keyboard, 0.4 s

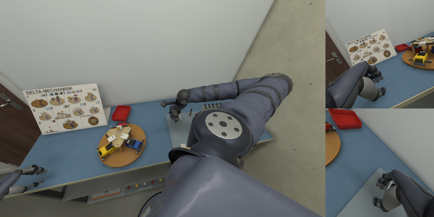R 76 552 441, 9 96 -28, -29 30 91, 30, tips 15 24 124, 24 69 125, 6 69 125, -10 41 66, -21 39 60. L -545 560 120, 27 88 38, 19 34 -92, 20, tips 15 -30 124, 21 -64 126, 4 -64 125, -12 -65 122, -27 -67 110. Base. Head -55 46. Camera 661, 0 72 70, 100 0 0

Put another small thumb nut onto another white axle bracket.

R> d81 f11 s14 i1 q16 j1 x1 L> x1
